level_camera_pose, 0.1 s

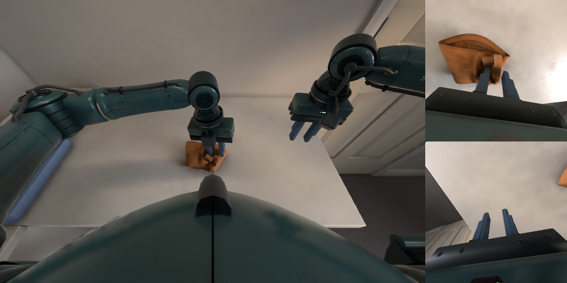R 241 336 286, 0 100 0, -99 0 14, 28. L 11 399 278, 14 99 -3, 97 -14 -21, 26. Base. Head 0 52. Camera 1249, 0 78 62, 100 0 0
R560584322500600500401500514028 L503600320514599497597486479026 B500500500 E500500

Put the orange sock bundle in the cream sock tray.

L506599319516599496596483479026 E501499
